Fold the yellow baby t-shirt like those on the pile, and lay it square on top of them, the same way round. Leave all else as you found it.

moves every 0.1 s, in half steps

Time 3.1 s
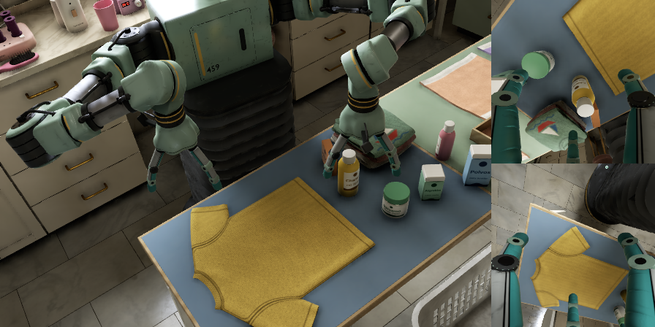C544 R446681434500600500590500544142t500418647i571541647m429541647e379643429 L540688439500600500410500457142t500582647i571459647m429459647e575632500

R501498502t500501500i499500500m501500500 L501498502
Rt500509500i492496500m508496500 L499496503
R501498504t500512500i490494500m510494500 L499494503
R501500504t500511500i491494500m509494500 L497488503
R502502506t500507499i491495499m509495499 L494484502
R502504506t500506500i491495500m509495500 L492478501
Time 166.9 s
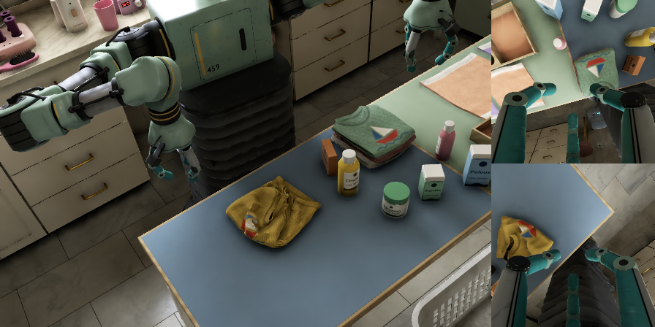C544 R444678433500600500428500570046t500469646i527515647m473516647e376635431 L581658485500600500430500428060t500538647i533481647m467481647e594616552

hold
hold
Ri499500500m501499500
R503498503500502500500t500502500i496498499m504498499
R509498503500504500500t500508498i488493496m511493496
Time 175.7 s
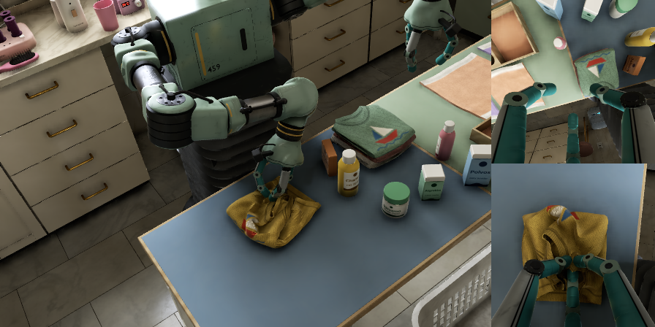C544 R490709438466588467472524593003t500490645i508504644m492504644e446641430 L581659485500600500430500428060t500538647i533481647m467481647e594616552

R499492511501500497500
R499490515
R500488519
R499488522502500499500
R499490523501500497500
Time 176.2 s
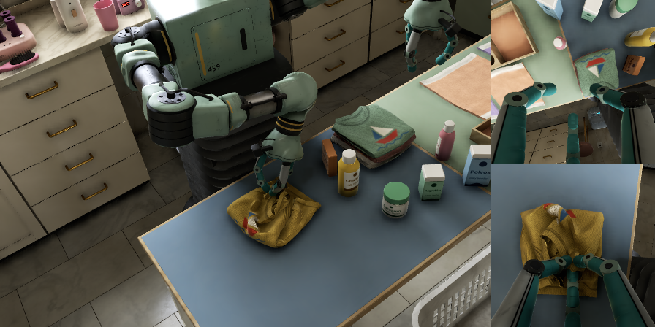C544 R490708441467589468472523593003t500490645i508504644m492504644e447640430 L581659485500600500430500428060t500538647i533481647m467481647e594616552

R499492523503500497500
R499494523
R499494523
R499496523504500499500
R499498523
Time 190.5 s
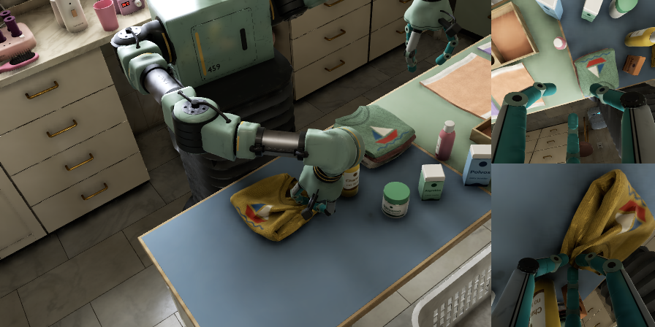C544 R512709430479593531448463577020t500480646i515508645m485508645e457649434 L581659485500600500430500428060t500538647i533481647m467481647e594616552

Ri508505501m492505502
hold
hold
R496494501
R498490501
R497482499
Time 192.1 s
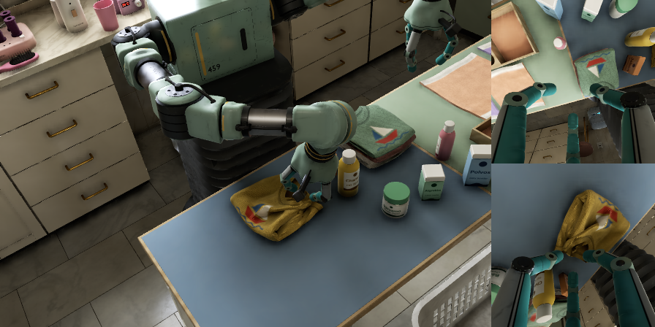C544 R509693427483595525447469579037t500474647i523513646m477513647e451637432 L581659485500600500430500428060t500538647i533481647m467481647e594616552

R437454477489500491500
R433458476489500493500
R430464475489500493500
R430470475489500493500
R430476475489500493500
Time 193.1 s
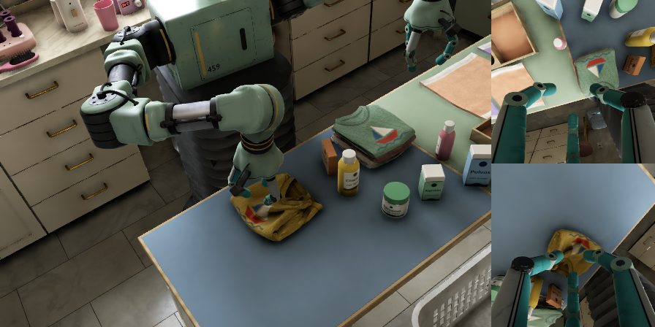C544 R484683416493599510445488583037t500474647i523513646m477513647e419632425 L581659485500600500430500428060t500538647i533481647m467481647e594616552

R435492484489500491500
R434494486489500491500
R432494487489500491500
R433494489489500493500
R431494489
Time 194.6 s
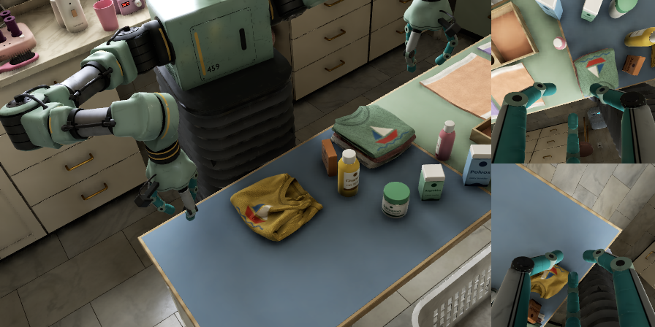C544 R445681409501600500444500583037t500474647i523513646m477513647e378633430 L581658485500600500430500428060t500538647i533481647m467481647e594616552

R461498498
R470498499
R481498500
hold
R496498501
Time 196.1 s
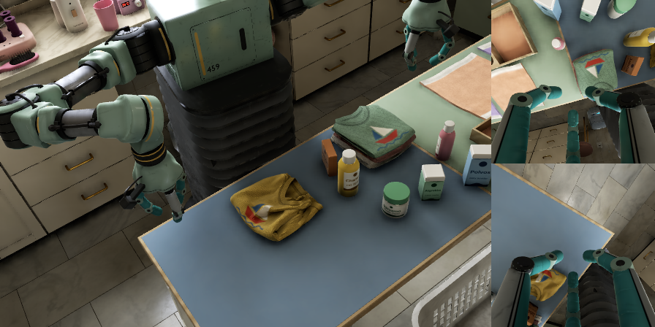C544 R440681409500600500446500584037t500474647i523513646m477513647e374634432 L579659484500600500430500429034t500527644i521488644m480488643e594616552

R504500513501510497500 L470500485500504500500t500498502i499501502
R506500517501510497500 L465500482502504499500t500501502i503498503
R506502519501512497500 L459500478502506499500t500489496i485508494m514508494
R509502520501516497500 L456502475502506499500t500499500i499501500m501501500
R510504522501518497500 L450504470500506500500i503499501m497499501
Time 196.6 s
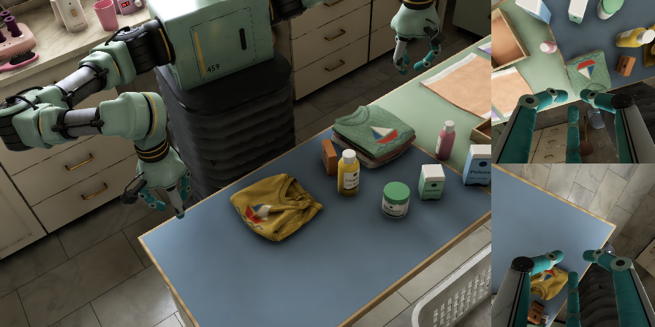C544 R441682412502600501453500589037t500474647i523513646m477513647e374635432 L572659479500600501427501431025t500523645i517490645m483490644e592615546

R510504524501518497500 L447504467501506502500
R511504526501520497500 L442506465503508501500
R513504525501520496500 L439506463503508501500
R513504527503522495500 L439508463502508499500
R513506527503520495500 L439510462500508500500
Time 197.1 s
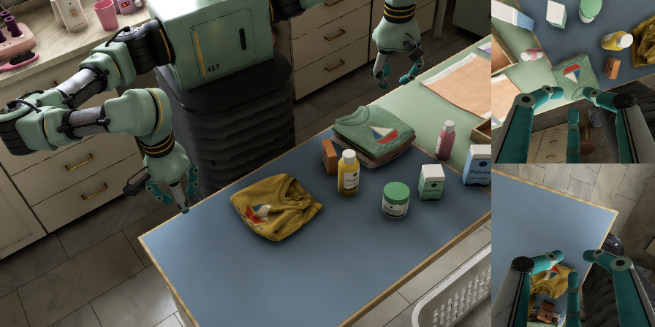C544 R444683417504600501466500594037t500474647i523513646m477513647e374637432 L560661472500600502424502435035t500526647i522488646m478488646e589614535

R513506527503522497500 L439510462500508500500
R513506527501522497500 L439510462503508501500
R515508527501522497500 L440510461503508501500
R515506525501520496500 L440510461
R515508525503520495500 L440512461500508500500
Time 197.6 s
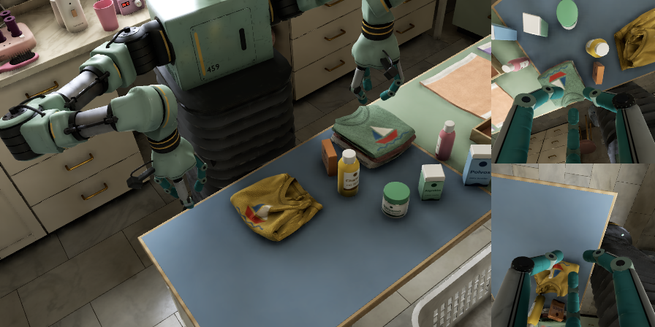C544 R447685421507600502481500598037t500474647i523513646m477513647e374640431 L548663463500600504421502439035t500526647i522488646m478488646e584613523

R515508525503522495500 L440512461500508500500
R515508525503522495500 L440512461500508500500
R516508524503522497500 L442512460502508499500
R516508524501522497500e510524492 L442512460502508499500
R516508524501522497500 L442514460503508501500
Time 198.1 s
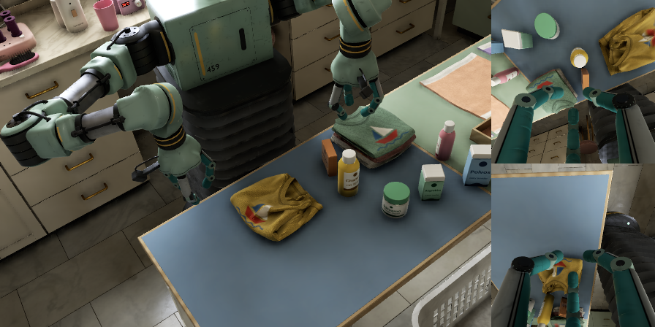C544 R450687426510599502496498600037t500474647i523513646m477513647e376643430 L537666455501600505417504444035t500526647i522488646m478488646e577614511

R516508522501522496500 L442516458501508502500
R518508521501520496500 L443516456501508502500
R517508520503520495500 L443518456500508500500
R518510521503520497500 L443516456502508499500
R517510520503522497500 L443518456502508499500
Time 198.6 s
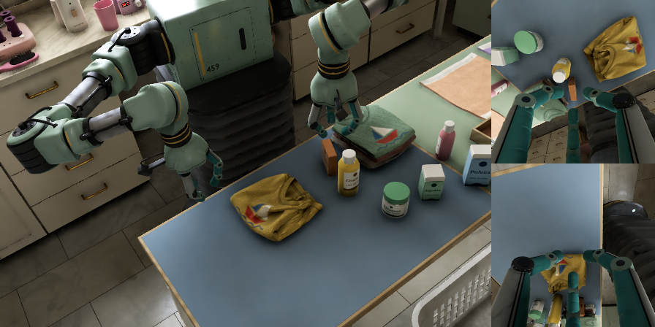C544 R453689429513599502510497599037t500474647i523513646m477513647e377647429 L525670445501600507414504448036t500526647i522488646m478488646e568615500

R518510521501522497500 L442520454502508499500
R518512521501522496500 L445522455500508500500
R518512521501522496500 L445522455500508500500
R517512520503522495500 L447524456500508500500
R519512519503522497500 L447524456503508501500
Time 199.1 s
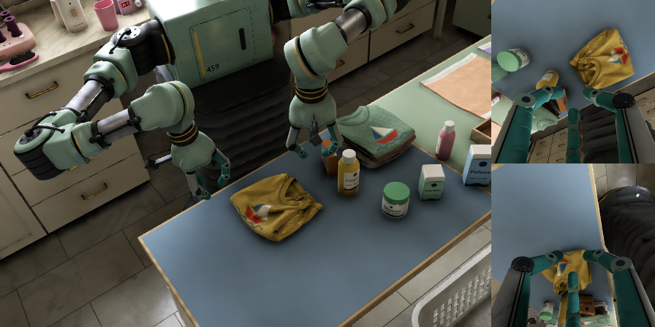C544 R457692433516599500526495597037t500474647i523513646m477513647e380651428 L514675436501600508412505453036t500526647i522488646m478488646e556618489

R519512519501522497500 L450526458503508501500
R520514521501522497500 L451526460
R518514521501522496500 L453530461500508500500
R519514519501520496500 L454530463500508500500
R519514519501520496500 L454532465500508500500
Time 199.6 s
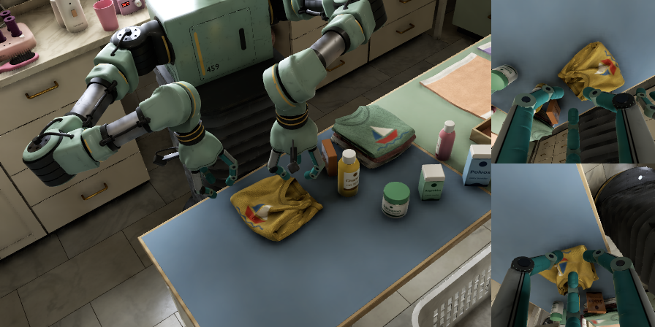C544 R460696436518598499540494592037t500474647i523513646m477513647e383655427 L504681427502600510409505458036t500526647i522488646m478488646e544622481

R519514519503520497500 L457534466500508500500
R519516519503522497500 L460538469500508500500
R518516517503522497500 L463542470500508500500
R518516517501520496500 L464544474502508499500
R518514517501520496500 L466548475
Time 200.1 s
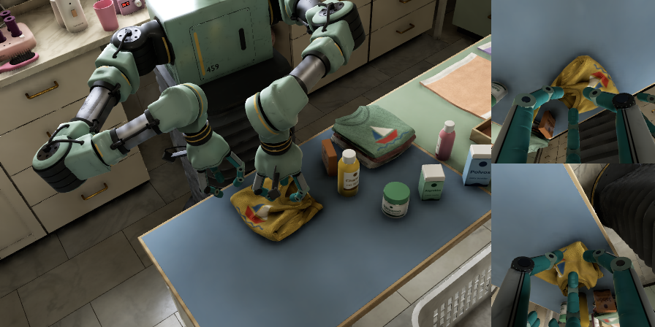C544 R464699439520598498552491585037t500474647i523513646m477513647e386659427 L496690420502599511407506463036t500526647i522488646m478488646e532628475

R518512515501518497500 L469546477500506500500
R515512514501518497500 L472548480501506502500
R515512512501516497500 L477544482501506502500
R515510512501514497500 L480540485500506500500
R512508511501512497500 L484534489500504500500
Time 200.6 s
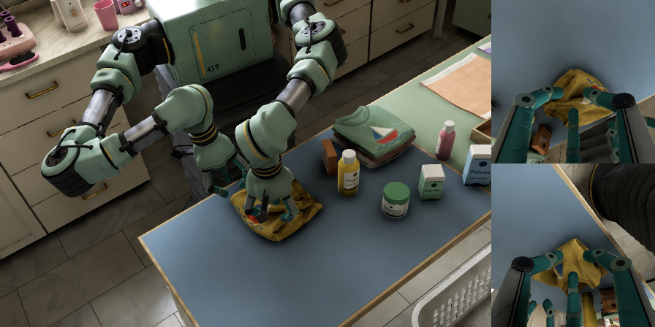C544 R467702442522598496562489578037t500474647i523513646m477513647e389663426 L491699415502599512406506467036t500526647i522488646m478488646e523635472

R509506509499510498500 L485528492500504500500
R506504506499508498500 L490522495
R506504506 L493516498
hold
R503500503500502500500
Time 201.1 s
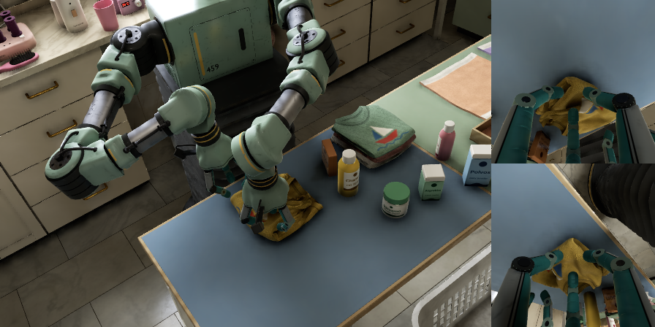C544 R468703442523597495565488575037t500474647i523513646m477513647e391664426 L489703414502599512405506468036t500526647i522488646m478488646e518639471

hold
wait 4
R503496503
L502496506
hold
hold
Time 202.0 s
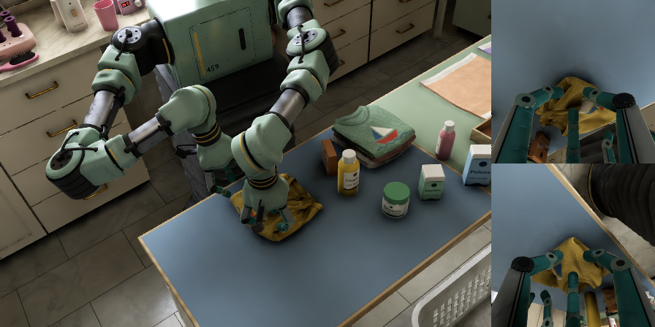C544 R468703442522597495565488575037t500474647i523513646m477513647e391664426 L489703414502599512405506468036t500526647i522488646m478488646e519639471

hold
R499500504t500497500i502502500m498501500 L501500504t500503500i503498500m497498500
R499504504 L501504502
R499510503i502501500 L500512500
R499516503 L499516498
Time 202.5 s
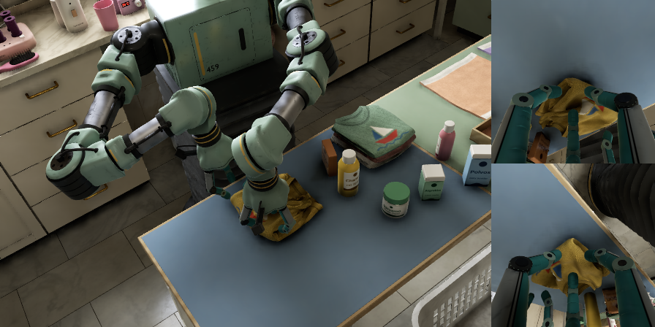C544 R468704442523597495565488575041t500471647i525514647m475514647e391665426 L489704413502599512405506468042t500529647i525486646m475486646e518639470

R499520503 L499520498
R499522504 L499522498
R499522504 L500522500
R499522504 L501522502
R501522502 L501522504
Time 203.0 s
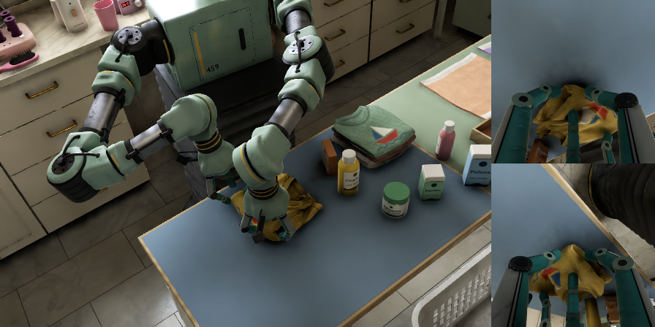C544 R468709443522597495565488575042t500471647i525514647m475514647e390668427 L489709412502599512405506468042t500529647i525486646m475486646e516643470

R501520502 L501524504
R501522502 L502524506
R501522502 L502524506
R501522502 L502522506
R501520502 L501520504
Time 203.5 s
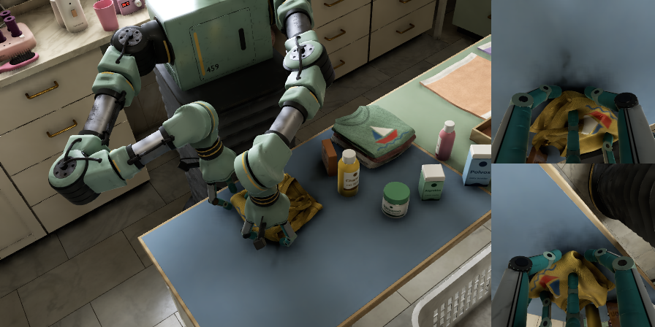C544 R468714442523597495565488575042t500471647i525514647m475514647e389671428 L489714412502599512405506468042t500529647i525486646m475486646e516646470

R501516502 L501516504
R501512504 L501512504
hold
hold
L501502504m500499501
Rm499501499
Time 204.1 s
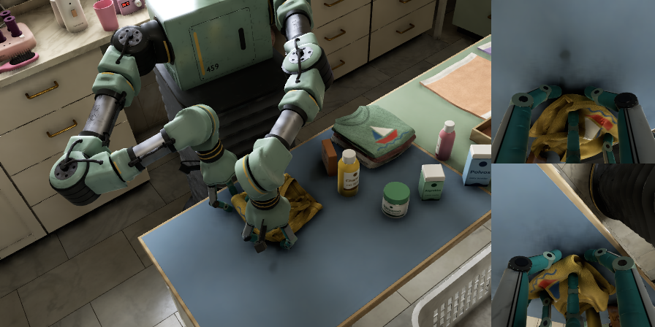C544 R468716442523597495565489575042t500471647i525514647m475514647e389673428 L489716412502599512405506468042t500529647i525486646m475486646e516648470

hold
hold
Lm500499501
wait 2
Rm500500501
Rt500501500i499499500 L500502506t500498500i498501500m502501500
R503502501t500509497i490494496m509495497 L501502508t500492497i490506496m510505496
R505502503t500516494i481489491m518489492 Lt500496500i496502500m504502500
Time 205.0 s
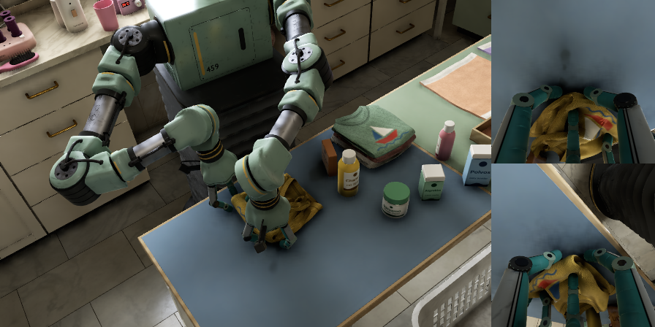C544 R468716442522597495565489575038t500473646i522513646m476514646e389673428 L489717413502599512405506468036t500526646i523487646m477487645e516648470

R507500502t500520492i477487488m523486488 L503500508t500498500i498501500m502501500
R507498502t500509497i489494496m512493495 L503500508t500493498i491505497m510506497
R506498500t500500502i501501503m500500502 L503500509t500484493i481511490m519511491
R506498500t500500502i502501503m500500502 L503500509t500483492i479512488m522512489
R506498500t500502500i500500501m502499500 L503500509t500487495i485508492
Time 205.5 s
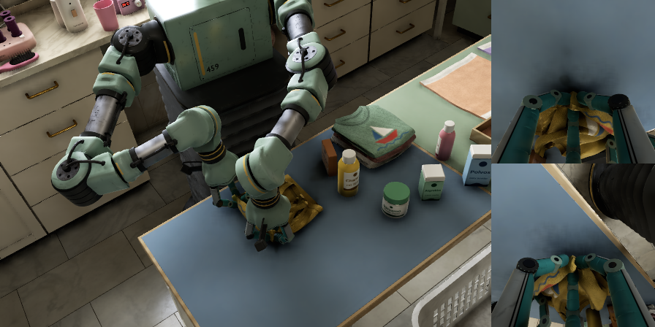C544 R469717442523597495565488575012t500484644i510506642m488507642e390673428 L489717414502599512405506468008t500514642i509495640m489494641e518648470

R507500502t500504499i497499499m504498499 Li489506494
R507500502t500505499i496497499m505497499 L503500509t500489496m514508493
R507500502t500507497i494496497m507496497 L503500509t500489495i488507493m514508492
R507500502t500509496i491495495m509495495 L503500509t500488495i487508493m515509492
R506500500t500511495i489494494m512493494 L503500509t500488494i487508492m515509491
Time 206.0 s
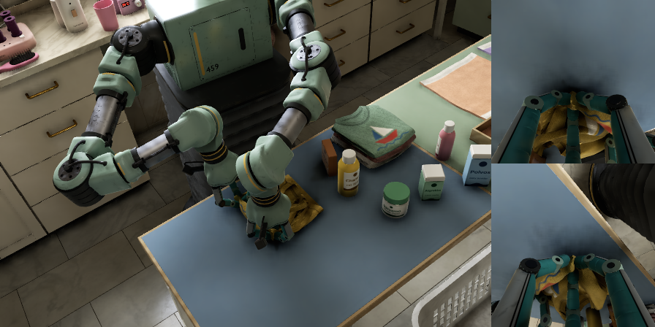C544 R470717442523597495565488575008t500486644i508505642m489506642e391673428 L489717415502599512405506468007t500513643i508495642m490494642e520647470

R506500500t500513494i487493492m514492492 L503500509t500487494i486508492
R506500500t500514493i486492491m516491491 L501502510i486508491m516509490
R507502502i485492490m516491490 L501502510
R506502500 L501502510i485509491m516510490
Rt500514492 Lt500486493
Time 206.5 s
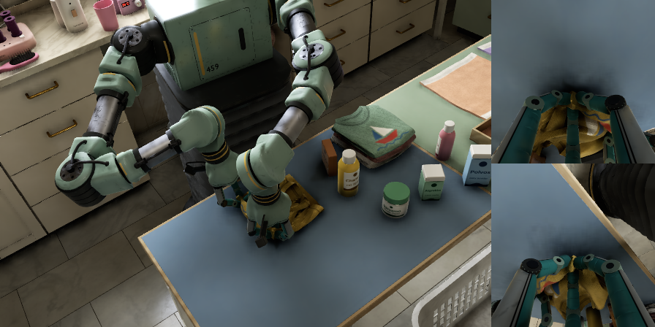C544 R471717442523597495565488575006t500487644i507504642m490506642e392673428 L489717416502599512405506468007t500513644i508495642m490494643e521647470

hold
Li485509490
Ri485491491 Lm517510489
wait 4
R501500504
R503498503 L501498504
R503494503500498500500 L501494504
R503488503 L501486504
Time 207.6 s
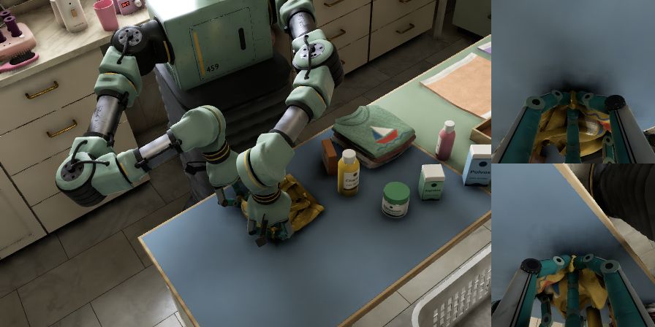C544 R471716442523597496565488575006t500487644i507504642m490506643e392673428 L490716416502599512405506468007t500513644i508495643m490494643e522647470

R503480503 L502480506e497498499
R504472505m516491490 L504472505e500496500
R504466507t500510496i491495495m510494495 L504468507
R505462509t500505499i497498499m504498499 L506462506
R505460509t500505498 L507458508
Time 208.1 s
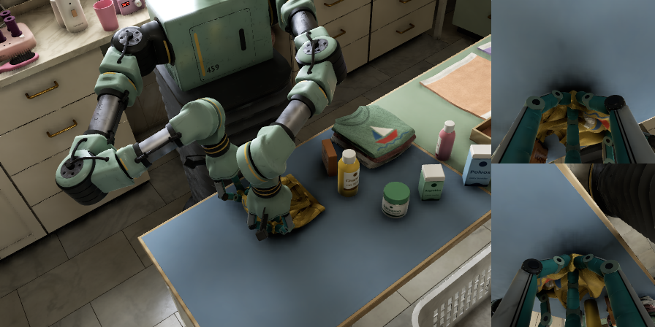C544 R472711442523597496565488575007t500487645i508504643m489506644e394670426 L490711416502599512405506468006t500513644i508495643m490494643e523645471

R505458509t500506498i496497498m506497498 L509456508i484509490
R507456508i495497497m506496497 L509456509
R511456509 L512458511t500485492
R513456513501500502500t500507497i494497497m507496497 L514458510
R515458514 L517458513
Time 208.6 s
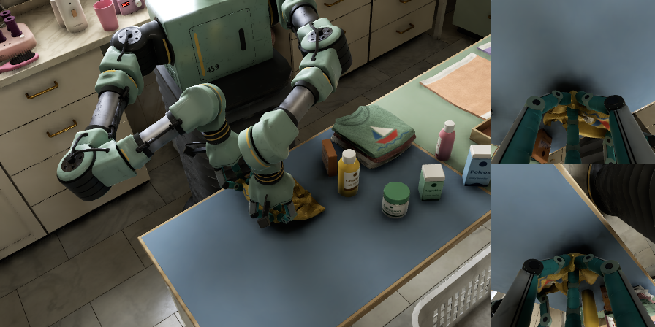C544 R474703444522597496565488575007t500487646i508505644m490507644e397665425 L492703417502599512405506468006t500513644i508495643m490494643e526639472

R518458515 L517458513m518511488
R518460515501500502500t500507497i494496497m507495496 L518458517
R520458516499500503500 L518460517
R520460515499500504500 L520460516i484510489
R520458516 L520460516
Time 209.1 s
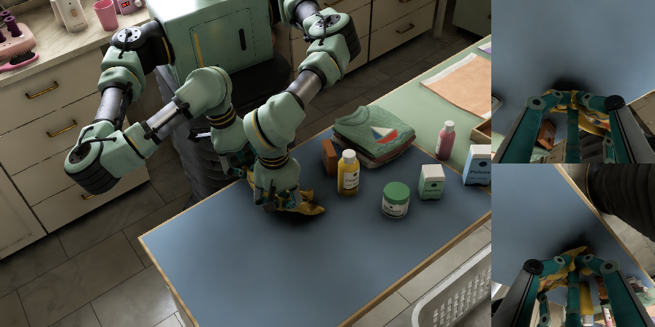C544 R477695446521598496565490575007t500487646i508505644m490506645e404659423 L496695420502599512405506468006t500513644i508495643m490494644e530633474

R520460516 L520458516
R520458516501500502500 L518458517
R518458515t500508496 L518458517
R516458516501500502500 L518458515
R513458515501500502500 L516458516
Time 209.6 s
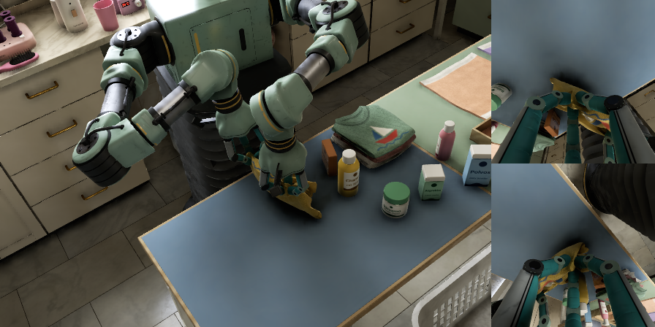C544 R481687449519598496565490575006t500488646i508505644m490506645e410653423 L499687422502599512405506468006t500513644i508495643m490494644e534627476

R513458513 L513458515500498500500
R513458513501498502500 L513458515
R513458513501496502500 L513458515
R511458513 L514456516500496500500
R508456512501496504500 L514456516
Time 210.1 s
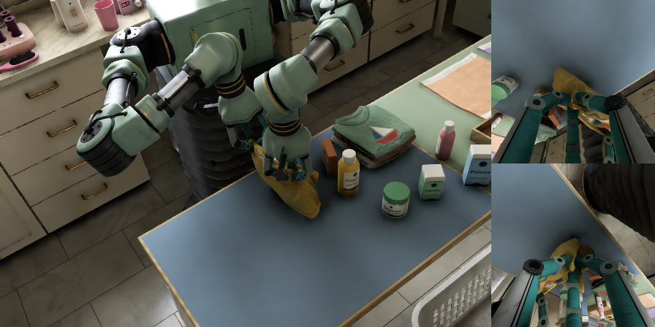C544 R483679451518598497564491576006t500488646i508505644m490506645e415647423 L502679424502599512406506467006t500513645i508495643m490494644e536622478

R508456512501496502500 L514458516500494500500
R508458510499494503500 L513458515500494500500
R508462510499494503500 L511462515
R506464511 L511464513500496500500
R505468509501496502500 L509468514500496500500
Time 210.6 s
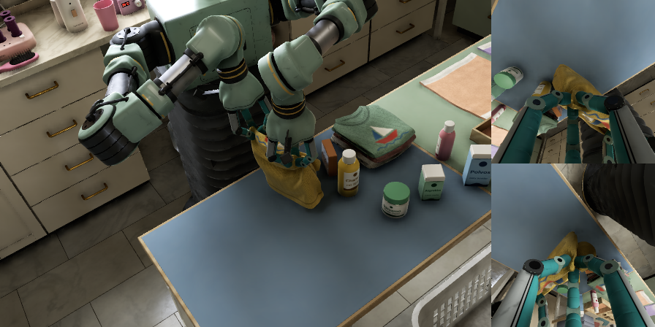C544 R484672453516599497562492578006t500488646i508505644m490506645e418640423 L504672427502599512407506464006t500513645i508495643m490494644e538617481

R504472507501496502500 L508472512500496500500
R504478505 L505478509500496500500
R502484506 L504484507
L502490506
hold
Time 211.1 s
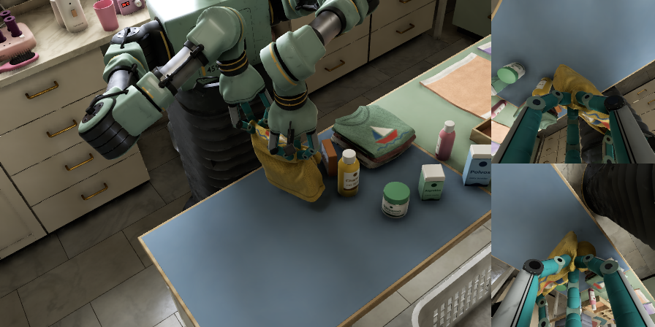C544 R485669453516599498560492579006t500488646i508505644m490506645e419637424 L505668428501599512408506462006t500513645i508495643m490494644e539614482

hold
R501496504
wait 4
L499498503
hold
hold
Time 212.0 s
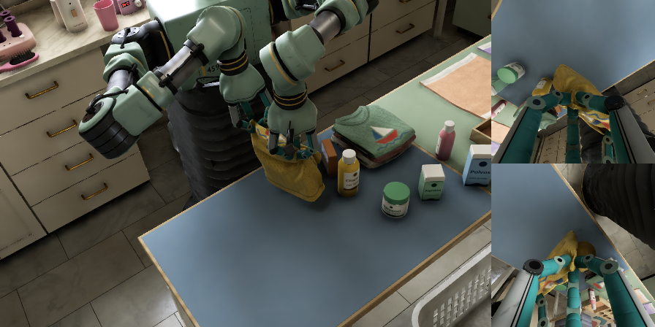C544 R485668453516599498560492579006t500488646i508505644m490506645e419637424 L505668428501599512408506462006t500513645i508495643m490494644e539614482

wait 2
R499494503500498500500 L502496506500498500500
R497490505500496500500 L501492508500496500500
R494484506500494500500 L502484512500494500500i484509489
R492480509500492500500 L501478515500492500500
R491474509500488500500 L502472518500490500500
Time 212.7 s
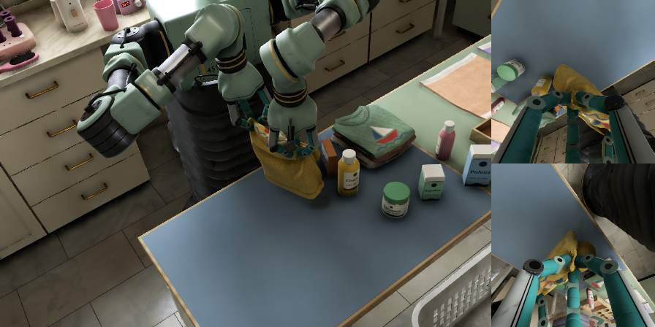C544 R484667454516599498558492581006t500488646i508505644m490506645e419635424 L505667429501599512409506459006t500513645i508495643m490494644e539613483

R489470512500486500500 L501470523500486500500
R489466512500484500500 L503466527500484500500
R488464515500482500500 L503466528500480500500
R488466515500478500500 L506466532500478500500
R488470515500476500500 L508470535500476500500
